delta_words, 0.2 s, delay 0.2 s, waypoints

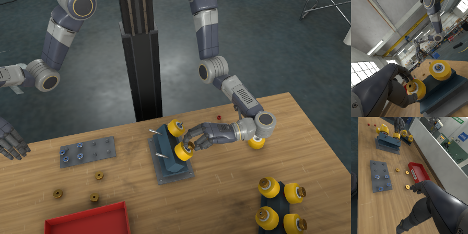R -515 717 506, 0 100 0, 86 0 -51, 96, tips 15 -12 123, 21 106 124, 4 106 125, -13 107 122, -28 104 102. L 53 744 516, -70 69 -19, 69 72 8, 37, tips 16 -21 124, 24 -73 125, 6 -73 126, -10 -40 66, -22 -40 58. Base. Camera 870, 0 76 65, 100 0 0

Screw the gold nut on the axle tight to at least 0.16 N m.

R right 0 L left 1 up 1 tipaway 17 ccw 17 tipleft 4 open 1t500500500i500500500m500500500r500500500l500501501 B500500500
